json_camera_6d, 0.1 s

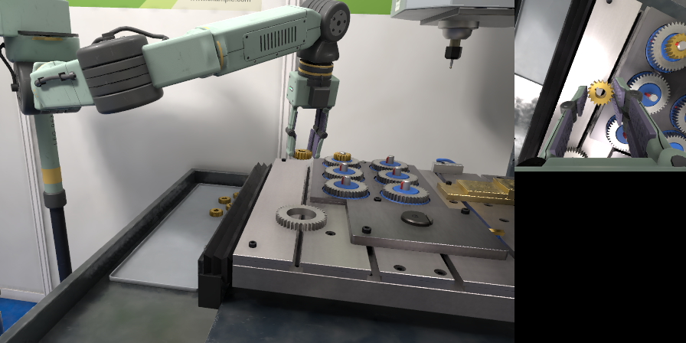R 93 -52 806, -9 87 48, 97 -3 25, 38. Base. Camera 1111, 4 -95 -29
{"arm": {"position": [0.093, -0.052, 0.806], "rotation": [-0.234, -0.485, 0.843, 0.968, -0.033, 0.249], "gripper": 0.038}, "base": [0.000, 0.000, 0.000]}

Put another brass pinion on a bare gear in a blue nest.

{"arm": {"position": [0.131, -0.038, 0.769], "rotation": [-0.497, -0.448, 0.743, 0.857, -0.120, 0.501], "gripper": 0.026}, "base": [0.000, 0.000, 0.000]}
